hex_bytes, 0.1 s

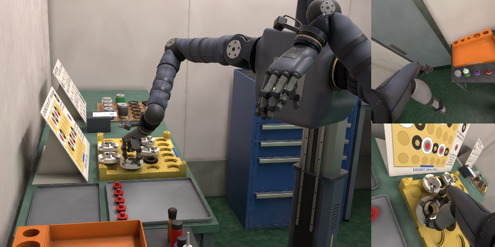R -179 640 1686, 0 100 0, -71 0 70, 34, tips 14 14 124, 14 80 125, 6 45 63, -10 42 56, -22 42 51. L 209 252 1001, 0 100 0, 76 0 65, 96, tips 15 12 123, 21 -106 124, 4 -106 125, -13 -107 122, -28 -104 102. Base. Camera 1524, 1 28 96, 100 -3 0

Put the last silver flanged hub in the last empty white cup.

8008017DD8008008009D57FF7EE8017FF812801800800800800800800800800800800800800800800800000800800800800800800800800800800800800800800800800800800
